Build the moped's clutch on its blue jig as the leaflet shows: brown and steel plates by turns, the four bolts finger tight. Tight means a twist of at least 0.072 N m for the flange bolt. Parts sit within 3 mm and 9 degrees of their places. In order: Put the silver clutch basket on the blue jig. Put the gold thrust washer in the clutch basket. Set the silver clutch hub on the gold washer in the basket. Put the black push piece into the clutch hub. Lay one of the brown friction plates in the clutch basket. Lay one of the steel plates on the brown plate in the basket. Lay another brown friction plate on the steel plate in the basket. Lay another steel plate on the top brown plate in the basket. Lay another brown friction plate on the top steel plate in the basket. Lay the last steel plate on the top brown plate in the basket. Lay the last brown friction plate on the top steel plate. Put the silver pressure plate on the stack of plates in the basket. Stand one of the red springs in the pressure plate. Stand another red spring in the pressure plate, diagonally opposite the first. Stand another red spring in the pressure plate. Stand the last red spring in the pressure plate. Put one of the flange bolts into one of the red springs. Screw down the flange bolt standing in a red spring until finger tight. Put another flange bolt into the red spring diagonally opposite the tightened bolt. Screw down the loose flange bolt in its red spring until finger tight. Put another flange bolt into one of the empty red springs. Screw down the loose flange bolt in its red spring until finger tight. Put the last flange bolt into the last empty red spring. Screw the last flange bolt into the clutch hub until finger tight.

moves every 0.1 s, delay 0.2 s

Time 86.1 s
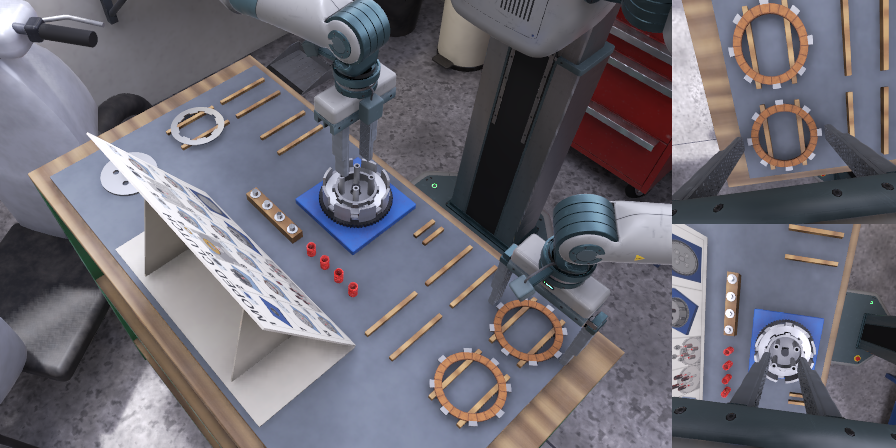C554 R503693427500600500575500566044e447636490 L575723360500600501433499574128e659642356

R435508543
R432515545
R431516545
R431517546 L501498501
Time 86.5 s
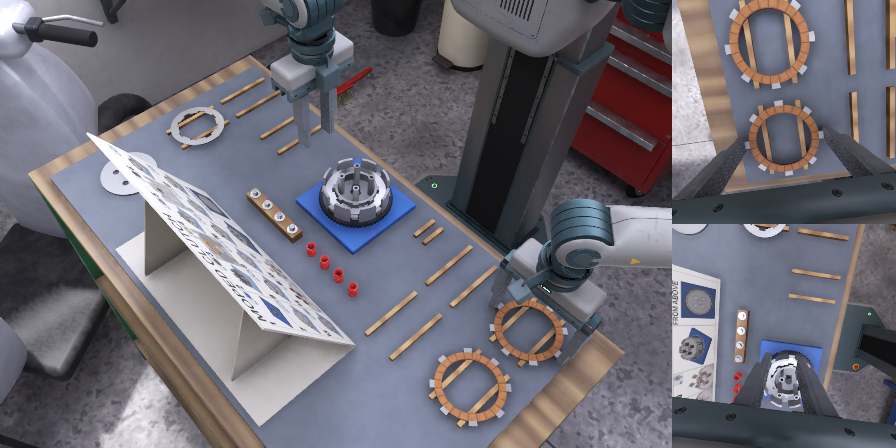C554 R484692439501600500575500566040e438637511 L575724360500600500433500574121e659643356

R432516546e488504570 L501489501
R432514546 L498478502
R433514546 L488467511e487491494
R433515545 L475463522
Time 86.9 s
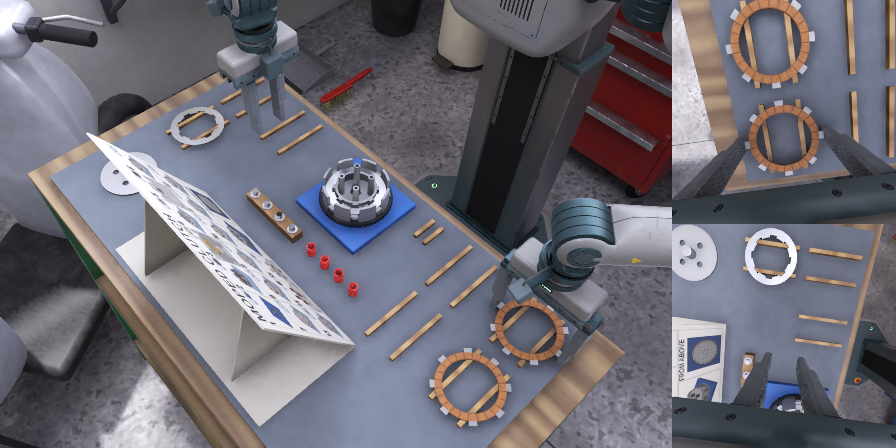C554 R462698453501600500575500566040e434639534 L575722360500600500433500574121e659642356

R433516546 L460466536
R435517545 L449472548
R442518540 L443477555
R453521533 L440479559e414504487
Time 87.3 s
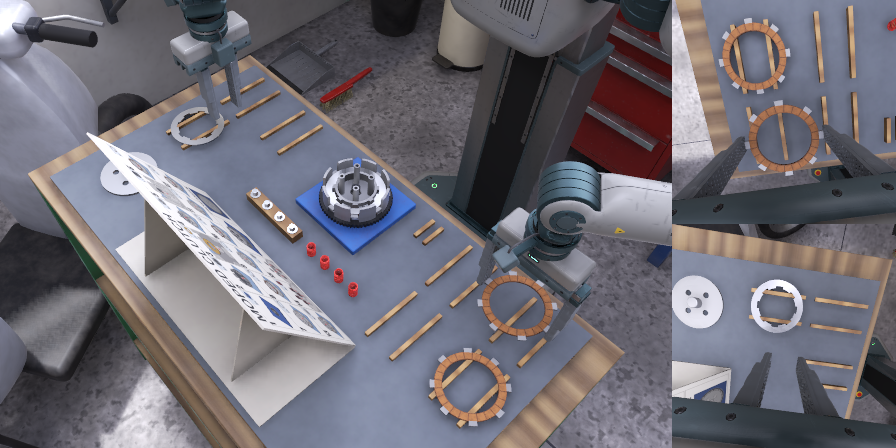C554 R440703467501600500575499566040e434640552 L564711369500600500433500574121e648641352

R469523521 L440479560e410501492
R483522511 L440478560e407499498
R493516505 L441479560e407497504
L442480560
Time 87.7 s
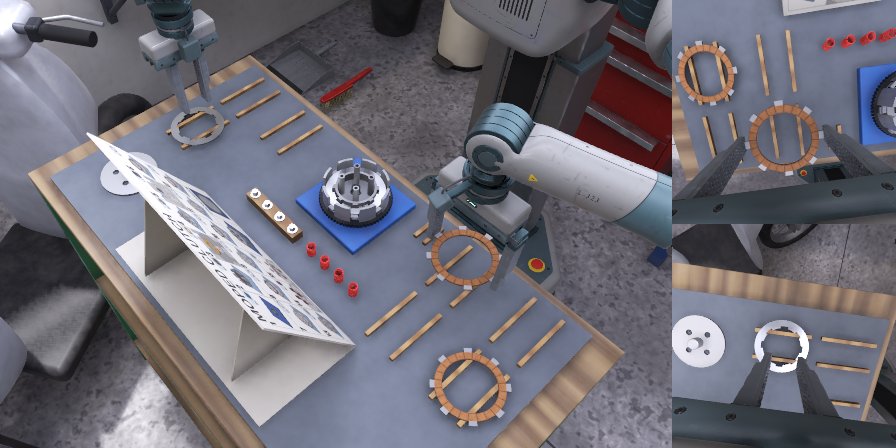C554 R427710475501600500575499566040e435642560 L544704388500600500433500574121e619642348

R500502501 L443482561
L443483561
L443484561
L445488557
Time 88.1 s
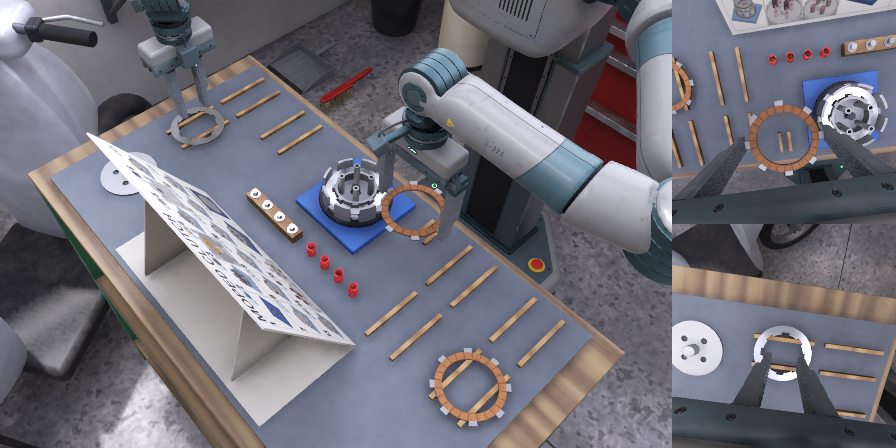C554 R427712476500600500575500566040e435643561 L525699407500600500433501574121e589640353

L455501547
L468515534
L482522520
L492522509
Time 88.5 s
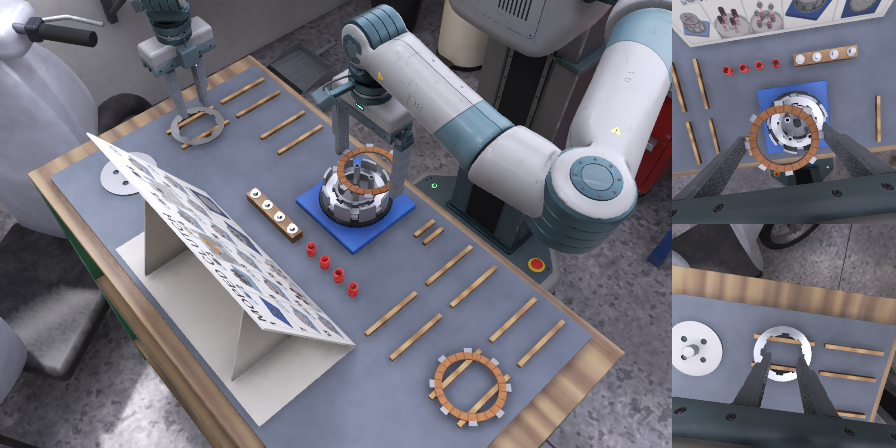C554 R426712476500600500575500566040e435643561 L509698423501600500433501574121e567641362

L498518504
L500514501
L501511501
L501509500
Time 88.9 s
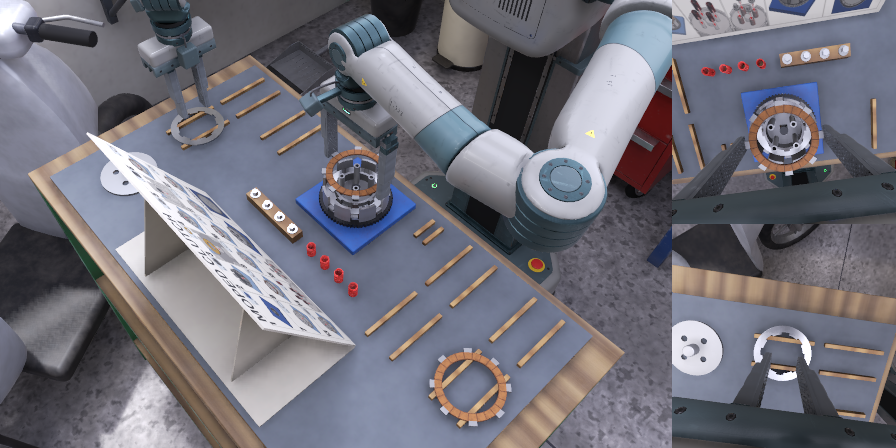C554 R427712476500600500575500566040e435643561 L507704425500600500433500574121e565645364

L501506500
hold
hold
hold
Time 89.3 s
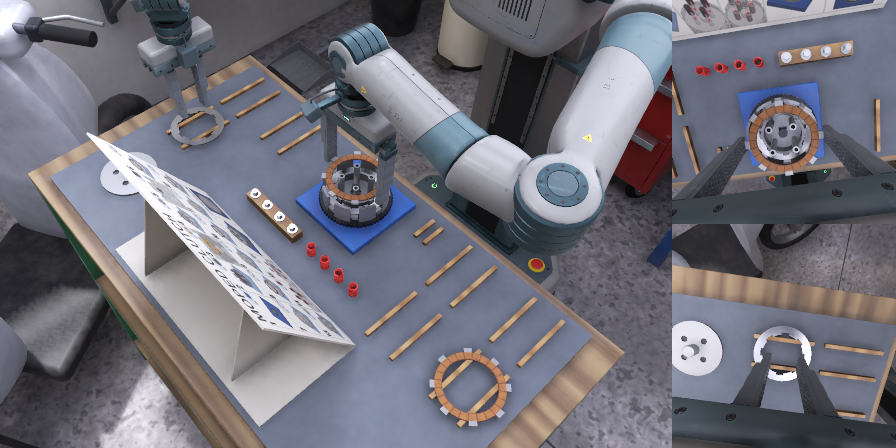C554 R427712476500600500575500566040e435643561 L506707425500600500433500574121e565647364

hold
hold
L502499499
R502498498 L503500498
R503498498
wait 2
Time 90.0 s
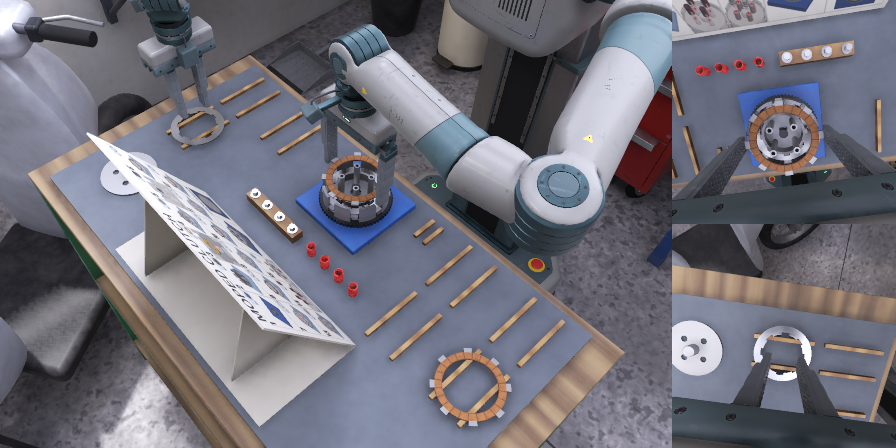C554 R427712476500600500575500566040e435643561 L507707425500600500433500574121e565647364

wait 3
L501499499
L501501499500499500500
L501502499
L501504500
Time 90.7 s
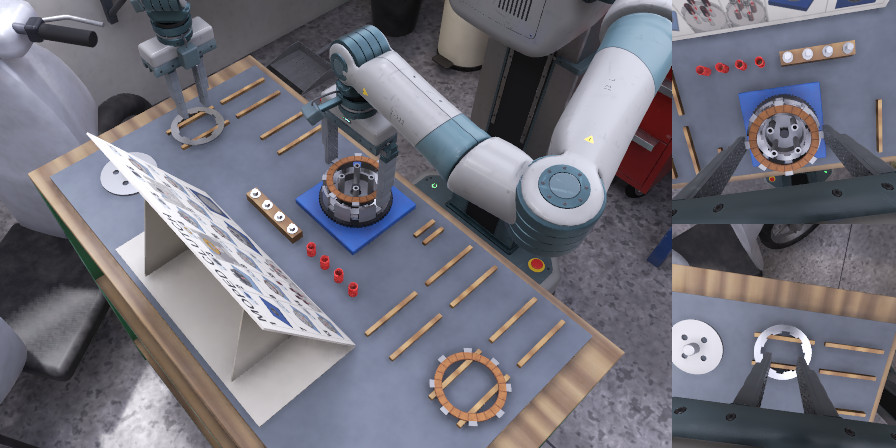C554 R427712475500600500575500566040e435643560 L507707425500600500433500574121e566647364

L501505500
L501505500
L501504500
hold
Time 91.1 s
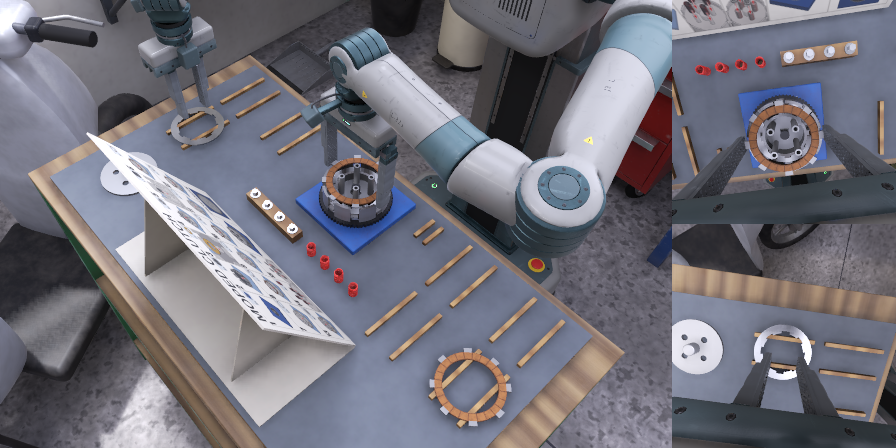C554 R427712475500600500575500566040e435643560 L507709425500600500432500574121e566648364

L502501500
L502501500
L502502500
L501502500
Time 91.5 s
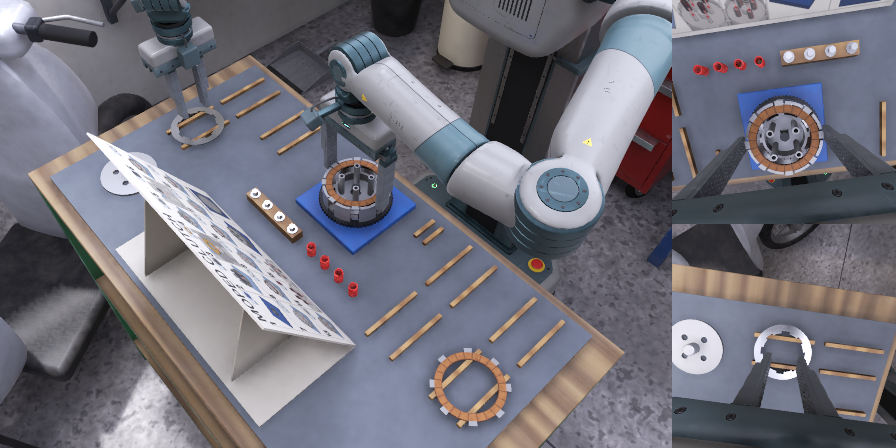C554 R427712475500600500575500566040e435643560 L507710424500600500432500574121e566649364

L501503500
L501504500
L501504501
L501504501
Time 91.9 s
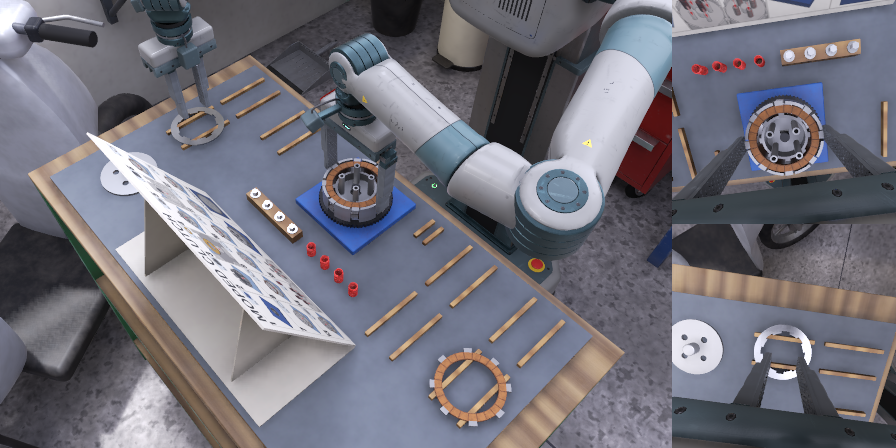C554 R427712475500600500575500566040e435643560 L507711424500600500432500574121e566649364

hold
L501502500
L501502499
L501502499
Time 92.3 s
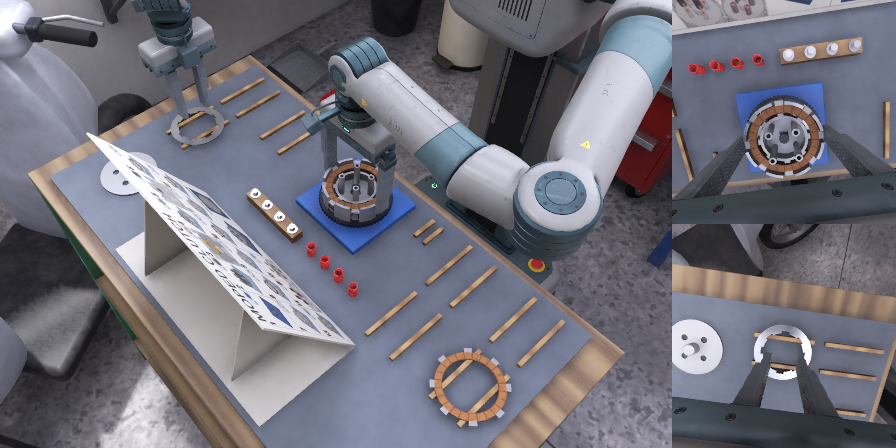C554 R427712475500600500575500566040e435643560 L507712425500600500432500574121e566650364

L501502499
L501502500
L501502500
R501499500 L501502500
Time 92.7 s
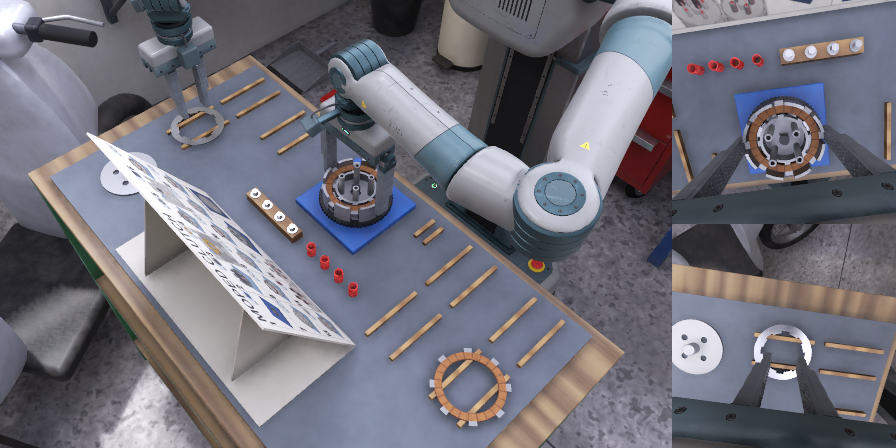C554 R427712475500600500575500566040e435643560 L506713425500600500432500574121e566651364

hold
hold
hold
L501499500500500500507
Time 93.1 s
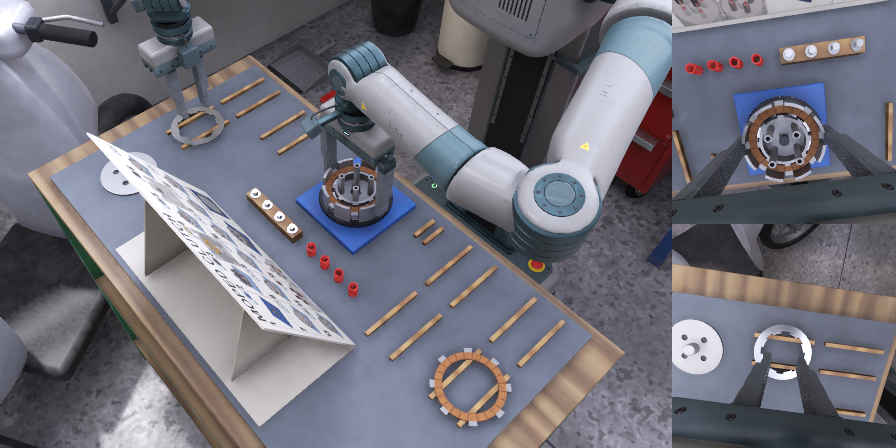C554 R427712475500600500575500566040e435643560 L506714425500600500432500574121e566651365

hold
hold
hold
R502499500 L502498500
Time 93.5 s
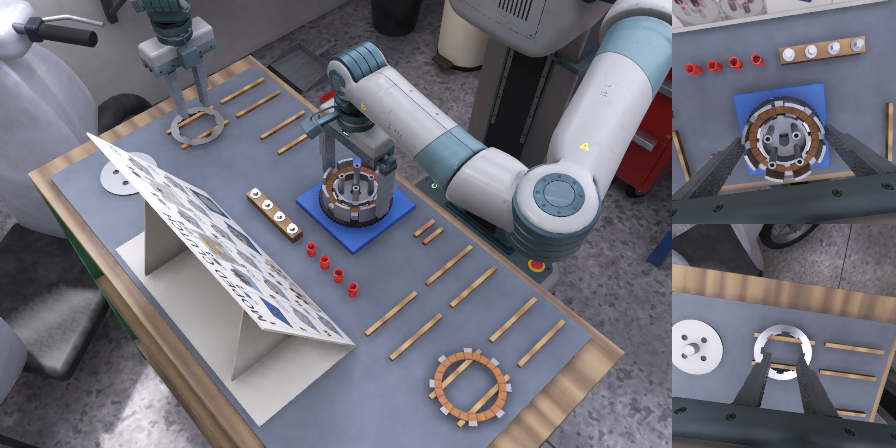C554 R427712475500600500575500566040e435643560 L506714425500600500432500574128e566651365

R501506500 L502489500e500491498
R500515499 L503477499
R500522499500499500500 L505464493
R501525499 L509457483
R501523499 L518466464
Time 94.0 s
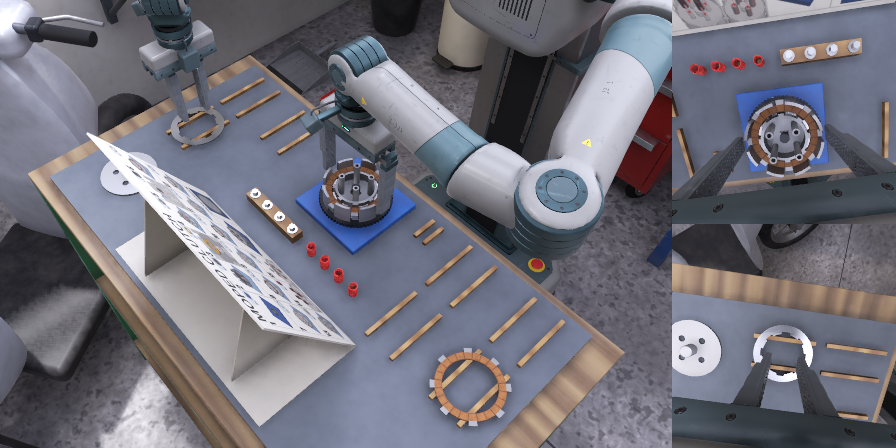C554 R427716475501600500575499566040e435645560 L507709424500600500432500574128e566647364

R502519500 L528481445
R502512500 L535496431
R502506500500500501516 L538503424
L539504422500501500500
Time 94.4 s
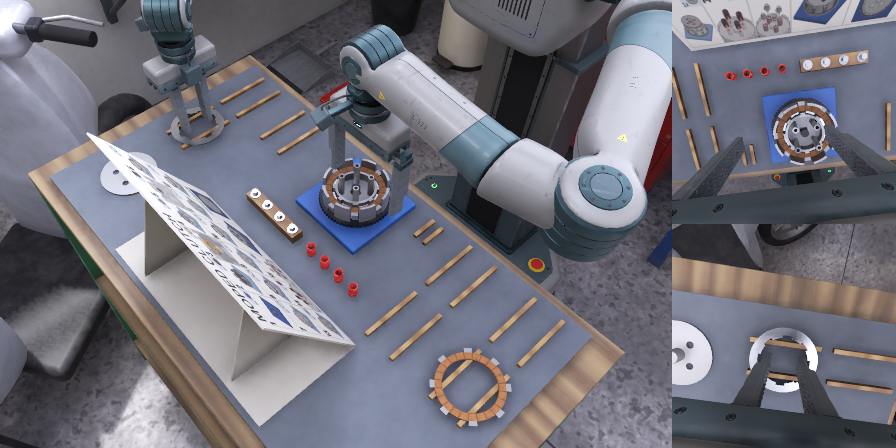C554 R427723475501600500574500567040e435648560 L514701410500600500432500574128e579642356

L539504421e572495481
L538504422
R501499501 L537505422
R501491500 L537506423
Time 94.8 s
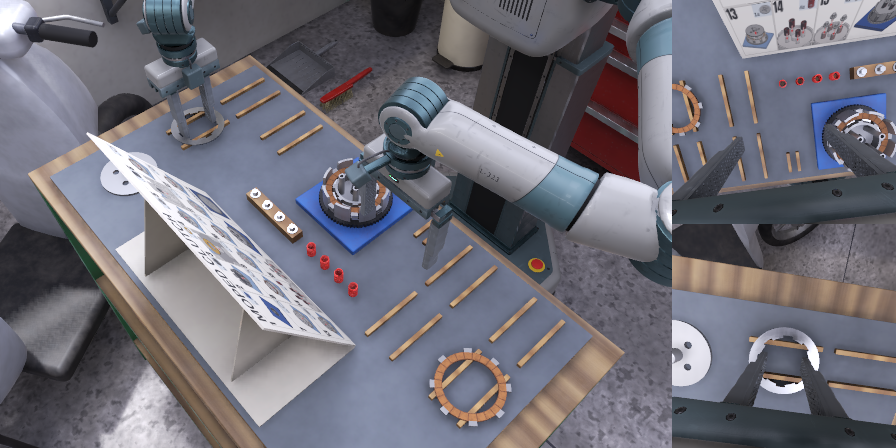C554 R427723475500600500574500567053e435648560 L526702384500600501433499574128e603641349

R502480499 L538507424
R512469492 L539507424
R527463483e495484482 L539507424
R546466470 L535509431e536498502
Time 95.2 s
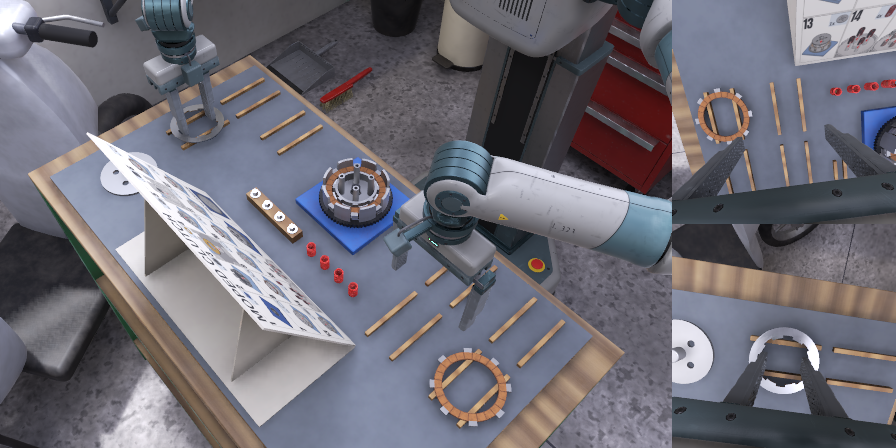C554 R428718474500600500574500567053e435647560 L539705356500600501433499574128e622641348

R560472462 L530513441e526499502
R568477457 L521517459
R571480456 L512521476
R571480457 L505516490
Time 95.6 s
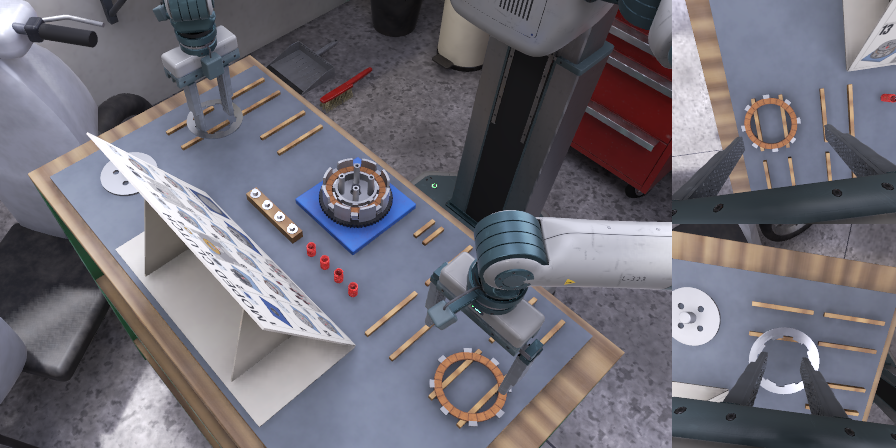C554 R444709464500600500574500567053e434643548 L548709339500600501433499574128e633640349

R571480458
R572480459
R573481459 L501500501
R573483458
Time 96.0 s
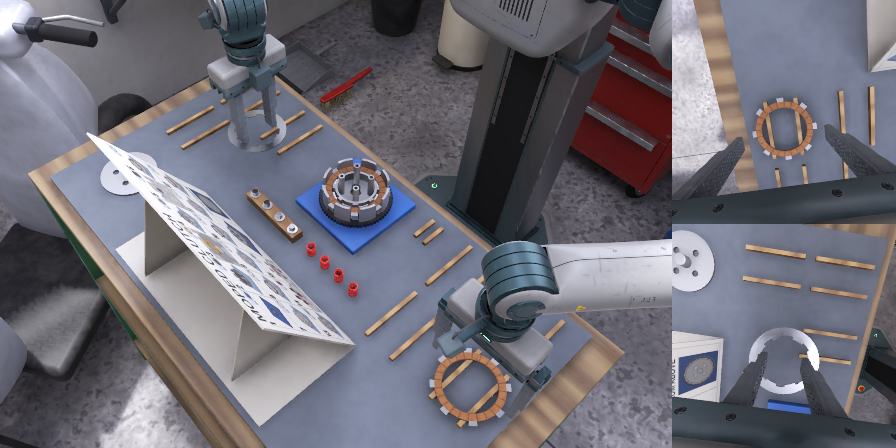C554 R467703449499600500574500567053e435642528 L549713336500600500433500574128e633642349

R573484457
R572485456
R570488457
R559500463
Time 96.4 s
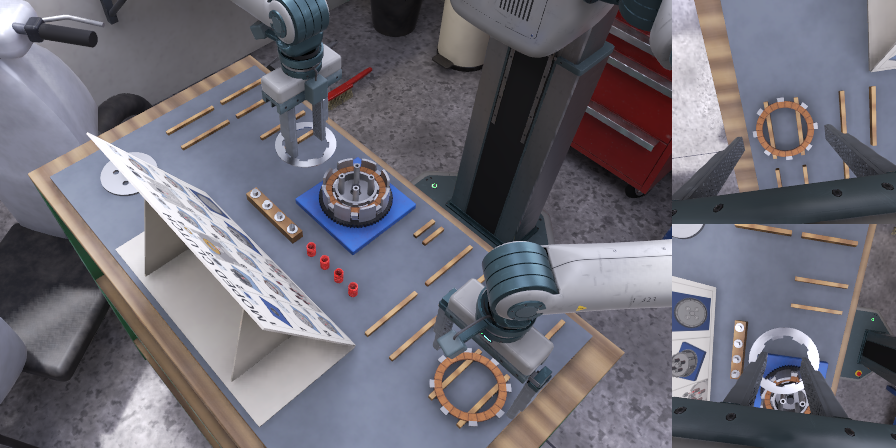C554 R490698435499600500574500567053e441641504 L549713336500600500433500574128e633642349

R544514473
R526521484
R512521493
R504517498
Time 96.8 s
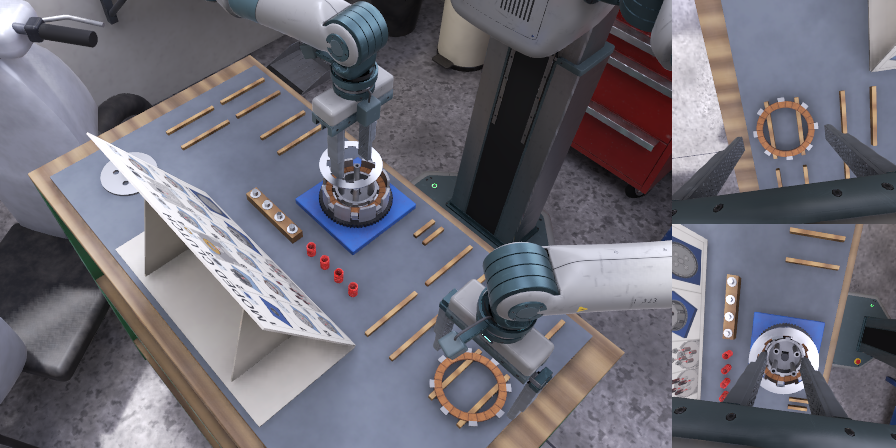C554 R507701425500600501574500567053e450643487 L549713336500600500433500574128e633642349

R500513500
R500510501
R500509501
hold
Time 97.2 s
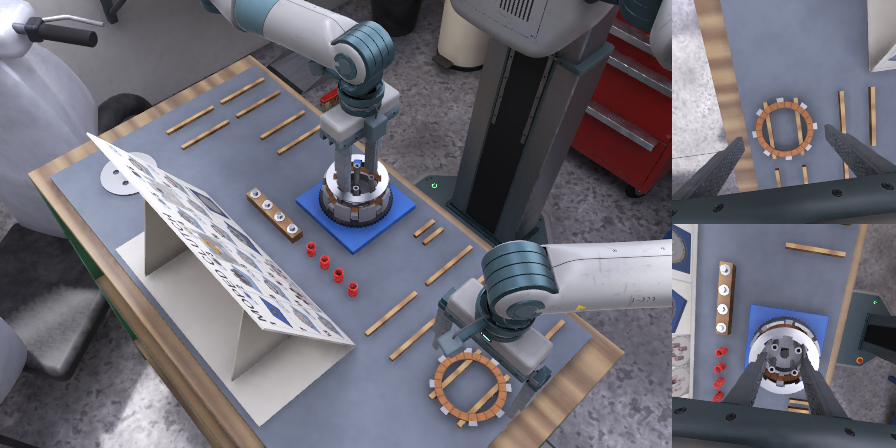C554 R507706424500600500574500567053e451646487 L549713336500600500433500574128e633642349

hold
hold
hold
hold
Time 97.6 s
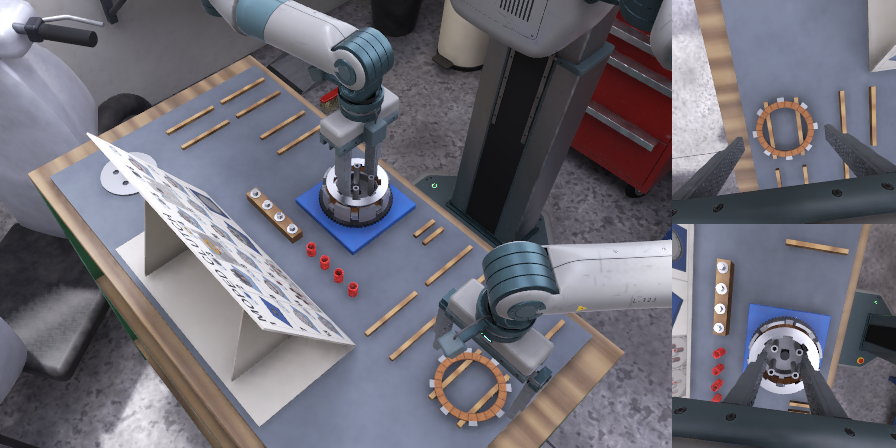C554 R507708424500600500574500567053e451647487 L549713336500600500433500574128e633642349

hold
R499499503 L499498503
hold
hold
R499499502
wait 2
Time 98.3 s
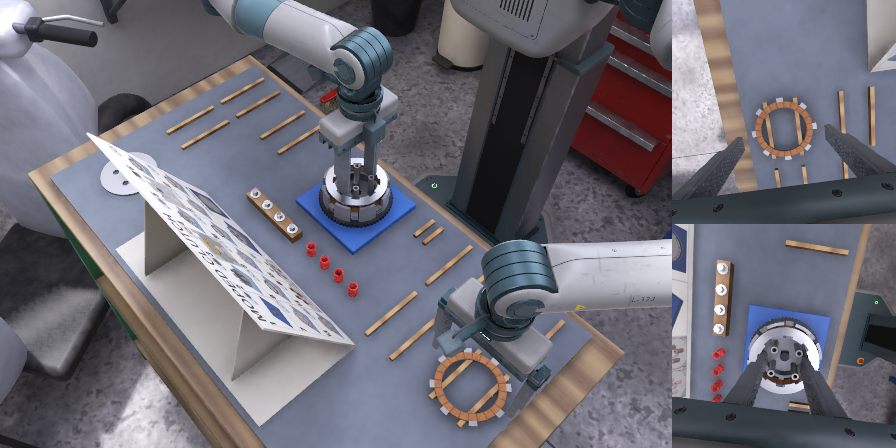C554 R507708424500600500574500567053e451647487 L549713337500600500433500574128e633642349

hold
R501499502
hold
R501501503
R500502502
R500503502
R500503502
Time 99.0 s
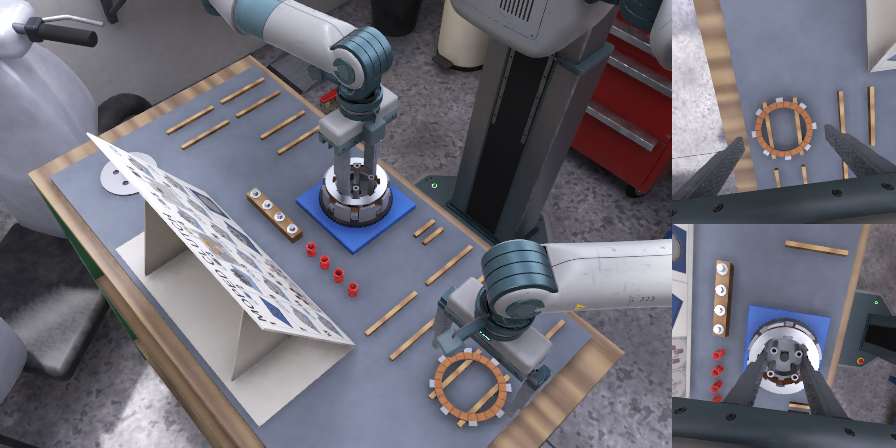C554 R507708425500600500574500567053e451647487 L549713337500600500433500574128e633642349

hold
R500502502
hold
R500502502
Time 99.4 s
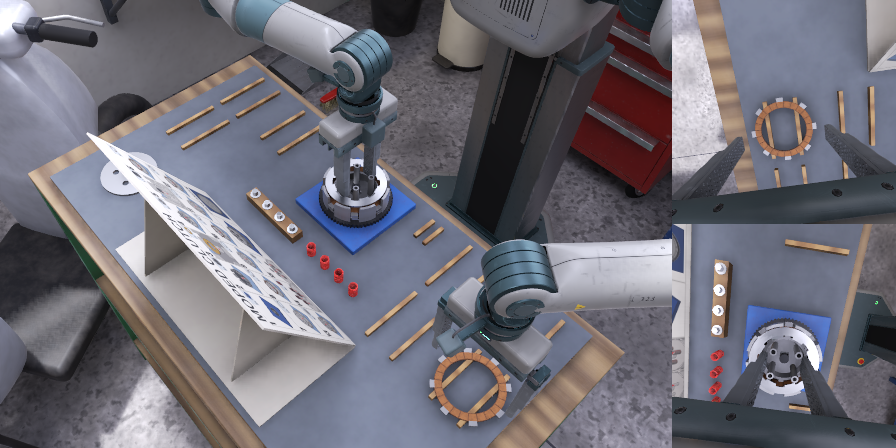C554 R507709425500600500574500567053e451648488 L549713337500600500433500574128e633642349

R500502502
R500503502
R500503502
R500504501
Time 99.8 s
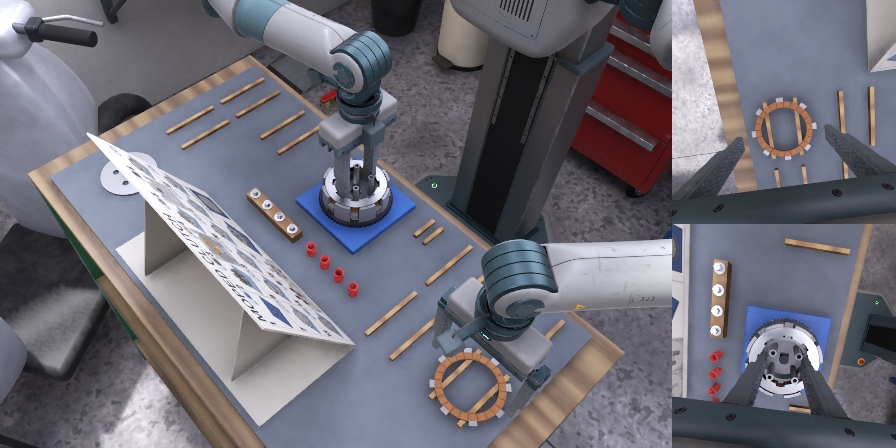C554 R507710425500600500574500567053e450649488 L549713337500600500433500574128e633642349

hold
hold
hold
hold
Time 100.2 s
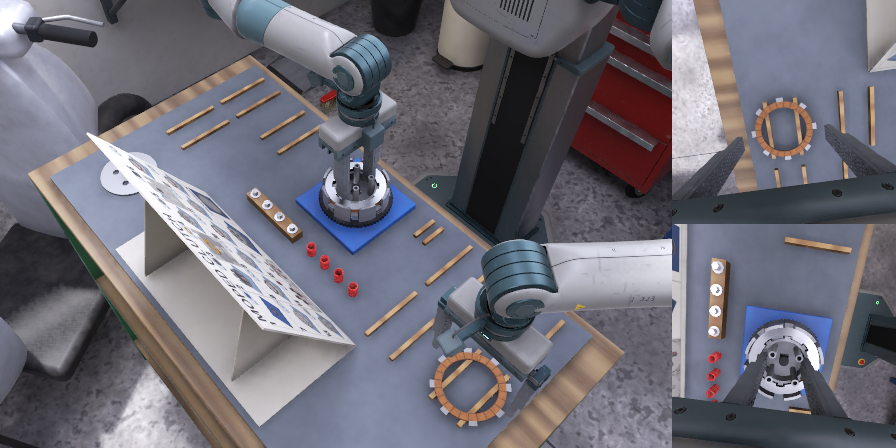C554 R507711425500600500574500567053e451649488 L549713337500600500433500574128e633642349

hold
hold
R501500501
hold
hold
R500499501500500500490
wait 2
R500499502
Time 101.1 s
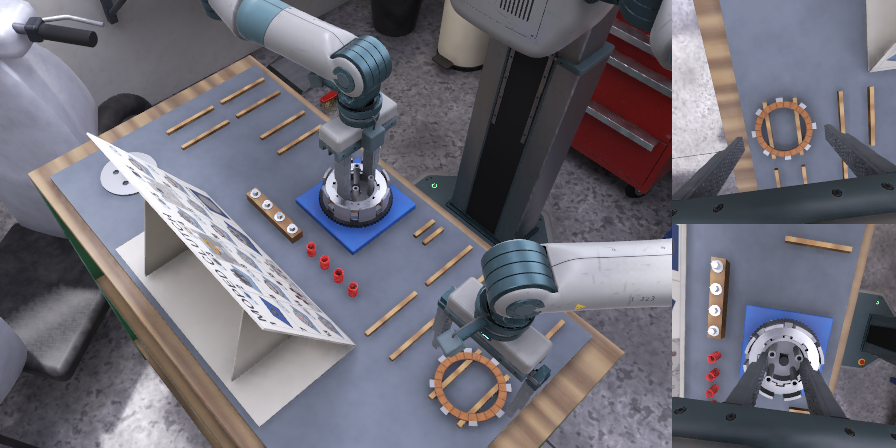C554 R507712425500600500574500567043e451650488 L549713337500600500433500574128e633642349

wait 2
R500499501499500500504
hold
R500499501500500500497
R500498502 L500500502
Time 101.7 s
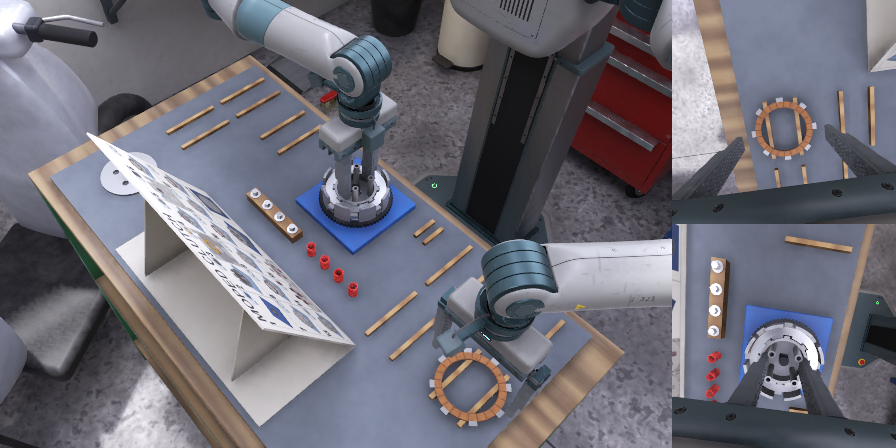C554 R507711425500600500574500567047e451650488 L549713337500600500433500574128e633642349

R501489502 L500506502
R501478502 L500515502500501500500
R501461501 L500521502
R498449502 L501523501
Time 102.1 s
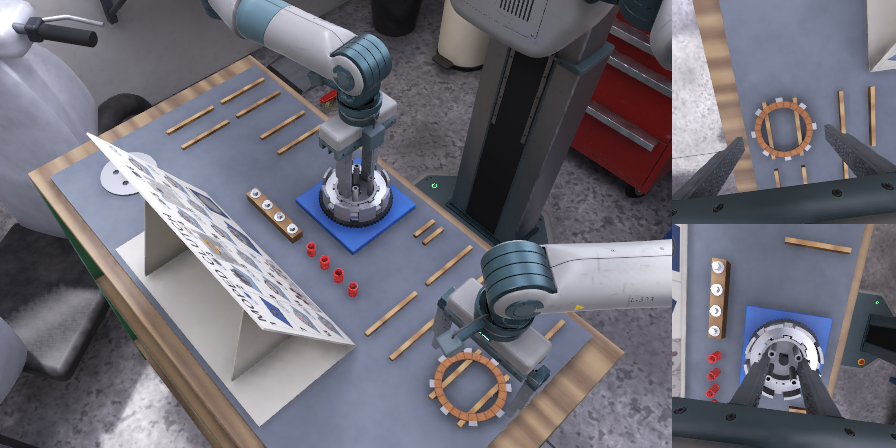C554 R507709425500600500574500567044e451648488 L549715337500600500433500574128e633643349

R484445504 L501521501
R465449507 L501518501
R445469510 L500512501
R430489513500500500504 L500506502500500500492
